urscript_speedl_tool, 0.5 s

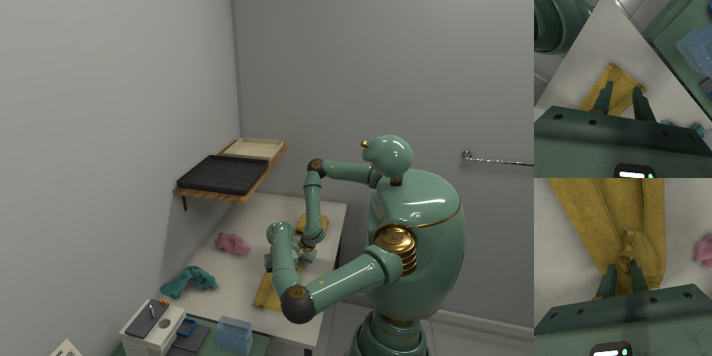R 83 977 1144, -40 91 13, -86 -42 28, 24. L 24 849 905, 1 100 0, -98 1 -21, 34. Base. Camera 1010, -1 43 90, 100 3 0

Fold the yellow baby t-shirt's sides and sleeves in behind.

speedl(in_tool([0.001, 0.011, 0.001, 0.00, 0.00, 0.00]), a=5) # right
rq_move(240) # right
speedl(in_tool([0.000, 0.000, 0.000, 0.00, 0.00, 0.00]), a=5) # left
rq_move(175) # left
set_base([0.000, 0.000, 0.000])
